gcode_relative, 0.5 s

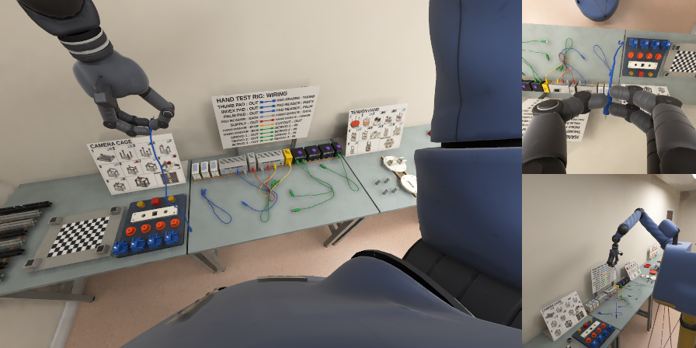R 543 182 599, 17 0 -99, 1 100 0, 1, tips 0 -14 158, 15 9 160, -15 11 160. Base. Head -12 52. Camera 130 -17 877, 60 -13 -79, -21 -98 0

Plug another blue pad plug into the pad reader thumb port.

G91 G1 X-5.8 Y13.1 Z-2.4 A0.1 B1.2 C-0.1 S0.0
